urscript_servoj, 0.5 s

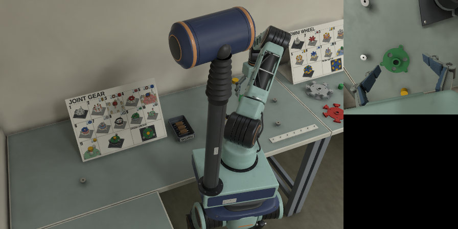R joints 39 53 23 81 -23 51 -22, 560 -245 87, 0 1 -100, -20 98 1, 132. Torso joints 395. Base. Camera -778 364 1224, 73 -10 -67, -16 -99 -2
servoj([0.6829, 0.9217, 0.3959, 1.4073, -0.3999, 0.8979, -0.3773])
rq_move(12)
set_torso([0.395])
set_base([0.000, 0.000, 0.0000])

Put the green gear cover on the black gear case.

servoj([0.6581, 1.0526, 0.3773, 1.2500, -0.4230, 0.9054, -0.3979])
set_base([0.000, 0.000, 0.0001])
